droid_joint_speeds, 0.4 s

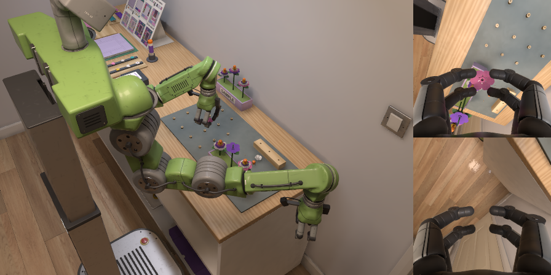R joints 44 11 70 27 129 136 40, 444 -554 165, 0 0 -100, 72 69 0, 24, tips 19 -20 130, 18 20 131, -18 20 130, -18 -20 130. L joints -25 -11 86 41 111 158 -18, 472 15 196, 0 1 -100, 90 43 0, 20, tips 19 19 130, 18 -17 130, -18 -17 130, -18 17 130. Torso joints 754. Base. Camera -178 -898 1180, 42 59 -69, 82 -57 0

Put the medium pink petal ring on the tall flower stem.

[0.00, 0.00, -0.06, 0.07, -0.01, 0.02, -0.01, 0.81, 0.000, 0.000, 0.000, 0.000, 0.000, 0.000, 0.000, 0.000, 0.000, 0.000, 0.000, 0.000, -0.29, 0.47, -0.16, -0.32, 0.02, -0.01, 0.41, 0.86, 0.000, 0.000, 0.000, 0.000, 0.000, 0.000, 0.000, 0.000, 0.000, 0.000, 0.000, 0.000, 0.007, 0.000, 0.000, 0.000]
